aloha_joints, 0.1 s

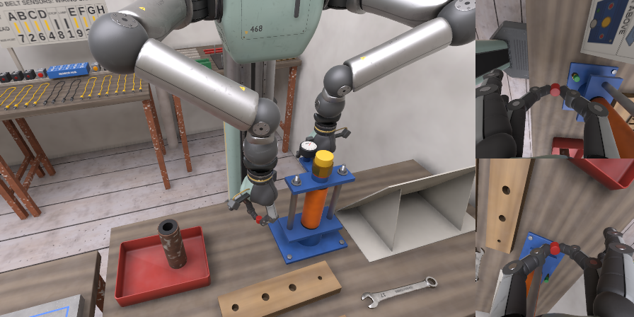R joints 89 30 -118 103 -62 -7 -50, 477 -153 153, 0 1 -100, -86 -51 -1, 9, tips 0 -14 144, 23 82 144, 0 13 146, -23 81 144. L joints 86 21 -119 122 -65 -19 10, 340 88 150, 0 0 -100, 100 3 0, 9, tips 0 15 144, 23 -85 142, 0 -12 145, -23 -85 142. Torso joints 851. Base. Camera 922 -317 734, -76 19 -62, 26 97 -3
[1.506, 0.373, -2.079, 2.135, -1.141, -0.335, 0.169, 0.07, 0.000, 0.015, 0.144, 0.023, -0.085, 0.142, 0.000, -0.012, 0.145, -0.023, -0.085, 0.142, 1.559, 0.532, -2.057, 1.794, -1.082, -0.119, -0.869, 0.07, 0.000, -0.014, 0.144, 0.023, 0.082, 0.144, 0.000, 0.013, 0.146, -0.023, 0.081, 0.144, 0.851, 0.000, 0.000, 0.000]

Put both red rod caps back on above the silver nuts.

[1.645, 0.394, -2.009, 2.199, -1.195, -0.184, 0.088, 0.00, 0.000, -0.005, 0.134, 0.023, -0.081, 0.144, 0.000, 0.019, 0.128, -0.023, -0.081, 0.144, 1.669, 0.567, -2.000, 1.886, -1.182, -0.034, -0.811, 0.00, 0.000, 0.006, 0.134, 0.023, 0.081, 0.144, 0.000, -0.019, 0.127, -0.023, 0.080, 0.145, 0.851, 0.000, 0.000, 0.000]
